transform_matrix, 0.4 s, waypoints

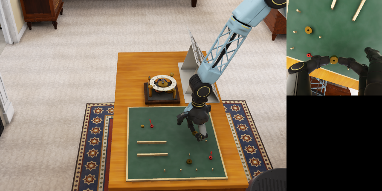R 622 192 78, 0 -1 -100, 57 -82 1, 21, tips 0 -24 158, 30 100 173, 0 20 160, -30 101 174. Camera 600 1388 1205, 17 -78 -61, -98 -21 -1
matrix: 0.821 0.570 0.002 0.622 0.570 -0.821 -0.009 0.192 -0.003 0.009 -1.000 0.078; gripper: 0.021; thumb: 0.000 -0.024 0.158; index: 0.030 0.100 0.173; middle: 0.000 0.020 0.160; ring: -0.030 0.101 0.174

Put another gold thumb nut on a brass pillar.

matrix: 0.440 0.898 0.009 0.682 0.898 -0.440 -0.005 0.120 -0.001 0.011 -1.000 0.115; gripper: 0.007; thumb: 0.000 -0.021 0.157; middle: 0.000 0.015 0.158
